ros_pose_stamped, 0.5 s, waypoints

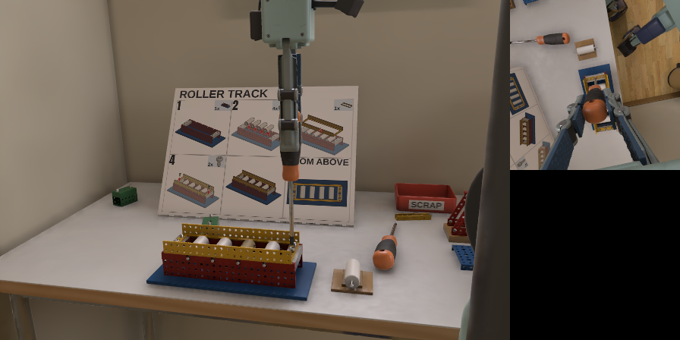R 394 97 232, 0 0 -100, -92 39 0, 31. Base. Camera -208 274 347, 95 -19 -26, -21 -98 -3
pose: {position: {x: 0.3936, y: 0.0970, z: 0.2323}, orientation: {x: 0.551, y: -0.834, z: 0.000, w: 0.001}}
gripper: {position: 0.0309}
base: {forward: 0.0000, left: 0.0000, turn_left: 0.000}

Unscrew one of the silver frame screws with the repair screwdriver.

pose: {position: {x: 0.3943, y: 0.0974, z: 0.2210}, orientation: {x: 0.715, y: -0.699, z: 0.000, w: 0.001}}
gripper: {position: 0.0216}
base: {forward: 0.0002, left: -0.0003, turn_left: 0.001}
